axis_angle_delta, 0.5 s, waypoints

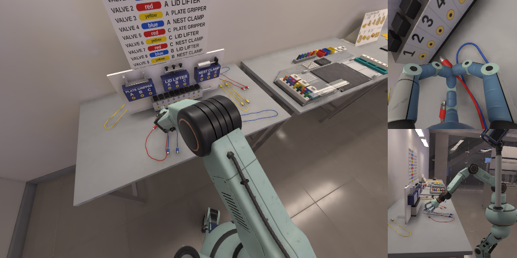R 478 562 41, 64 38 -67, -39 -58 -71, 1, tips 0 -8 130, 8 2 133, -8 3 133. Base. Head 19 57. Camera 39 233 673, 52 18 -84, 33 -94 0

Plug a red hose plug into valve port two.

position: 1.2 1.0 -0.5; rotation: 0.88 0.34 0.33 0.6; gripper: 0.0; thumb: 0.0 0.3 -0.2; index: -1.1 -0.4 -0.8; middle: 1.1 -0.4 -0.8
